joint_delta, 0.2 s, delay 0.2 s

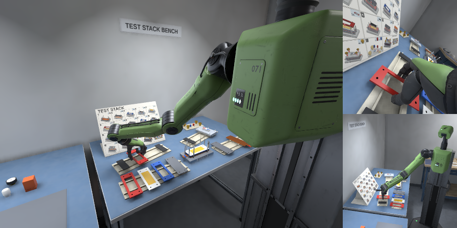R joints 22 32 54 -108 131, 374 -518 35, -3 -3 -100, -87 -49 4, 53, tips 15 13 124, 24 81 126, 6 81 125, -10 41 59. Torso joints 829. Base. Camera 359 284 559, -22 -92 -32, -97 23 1

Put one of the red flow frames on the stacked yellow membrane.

R455506604488402485t500514499i500493500m500492499r500501497 B500500500
